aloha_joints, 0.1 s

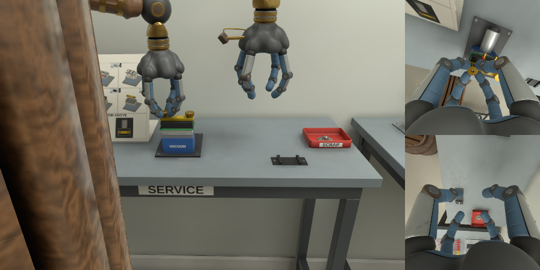R joints 73 97 -102 110 92 -77 83, 607 -457 201, 0 0 -100, 68 -73 0, 70, tips 0 -45 179, 44 0 179, 0 45 179, -45 0 179. L joints 2 88 -102 81 89 -78 -135, 647 -177 137, 0 0 -100, 82 -57 0, 21, tips 0 21 176, 20 0 177, 0 -20 177, -21 0 177. Torso joints 417. Base. Camera -231 -221 465, 90 -7 -43, -9 -100 -2
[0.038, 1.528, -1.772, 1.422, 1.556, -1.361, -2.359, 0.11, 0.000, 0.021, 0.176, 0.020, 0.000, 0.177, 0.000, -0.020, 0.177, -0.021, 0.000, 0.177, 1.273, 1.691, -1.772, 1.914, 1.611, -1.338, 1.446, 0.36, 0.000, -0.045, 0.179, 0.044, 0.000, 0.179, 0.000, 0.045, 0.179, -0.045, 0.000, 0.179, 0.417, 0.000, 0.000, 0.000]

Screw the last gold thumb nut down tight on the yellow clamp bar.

[0.036, 1.538, -1.777, 1.424, 1.565, -1.360, -2.761, 0.04, 0.000, 0.020, 0.176, 0.018, 0.000, 0.176, 0.000, -0.018, 0.176, -0.018, 0.000, 0.176, 1.274, 1.695, -1.768, 1.914, 1.615, -1.341, 1.446, 0.36, 0.000, -0.045, 0.179, 0.044, 0.000, 0.179, 0.000, 0.044, 0.179, -0.044, 0.001, 0.179, 0.414, 0.000, 0.000, 0.000]
